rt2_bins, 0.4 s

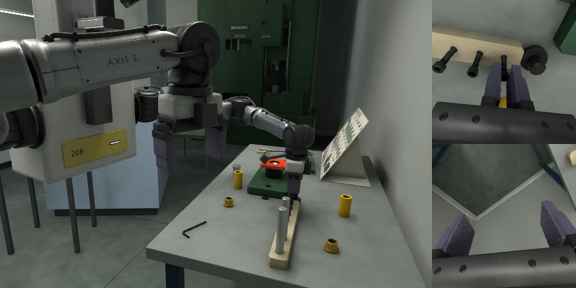R 504 -125 1138, 0 0 -100, 30 96 0, 94. L 537 385 903, 0 0 -100, -20 98 0, 12. Base. Camera 791 -517 1288, -50 82 -26, 85 52 1

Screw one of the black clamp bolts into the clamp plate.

0 128 128 128 128 128 128 0 128 128 141 128 128 128 255 128 128 128
